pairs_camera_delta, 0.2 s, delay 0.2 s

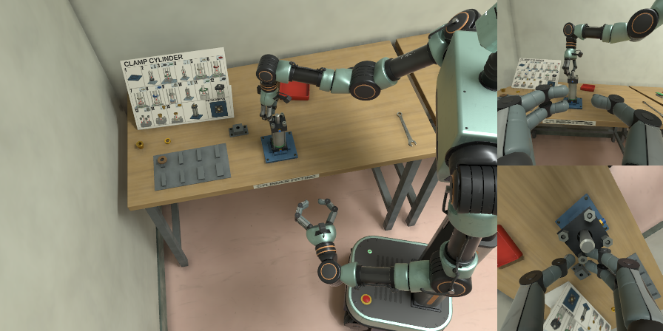R 84 -192 1642, 9 54 84, -44 77 -46, 14, tips 0 -16 145, 12 15 146, -12 14 146. L 202 110 1387, -17 -87 46, 98 -19 1, 29, tips 0 24 129, 12 -23 131, -12 -23 131. Base. Camera 2317, -9 -54 -84

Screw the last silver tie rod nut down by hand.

R: position x=+0 y=+0 z=+0 rotation rx=+0.0 ry=+0.1 rz=+0.2 grip=-14 thumb thumb_x=+0 thumb_y=+9 thumb_z=+0 index index_x=+0 index_y=-8 index_z=+0 middle middle_x=+0 middle_y=-7 middle_z=+0 | L: position x=+0 y=+0 z=+0 grip=-1 thumb thumb_x=+0 thumb_y=+0 thumb_z=+0 index index_x=+0 index_y=+1 index_z=+0 middle middle_x=+0 middle_y=+0 middle_z=+0 | base forward=+0 left=+0 turn_left=+0.0
